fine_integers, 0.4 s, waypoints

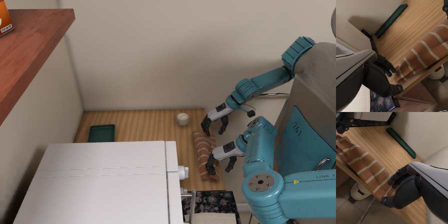R 242 -350 959, 2 0 -100, 100 -6 2, 35, tips 15 22 124, 21 72 125, 4 72 125. L 274 -150 960, 0 0 -100, -100 10 0, 35, tips 15 -21 124, 21 -72 125, 4 -71 125. Base. Camera 542 472 1704, -10 -79 -60, -99 13 0
24246,-35004,95886,22742,21482,180,3516,1521,2159,12439,2113,7165,12531,395,7184,12542,27398,-15043,95981,21069,-23243,4,3520,1545,-2141,12423,2111,-7187,12511,383,-7134,12517,0,0,0

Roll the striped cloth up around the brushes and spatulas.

25065,-34906,96086,22785,21526,102,6328,1520,721,12439,2115,8635,12532,394,8669,12546,28639,-14797,96581,21062,-23411,-38,3547,1550,-2094,12453,2121,-7184,12531,385,-7172,12532,1,5,3
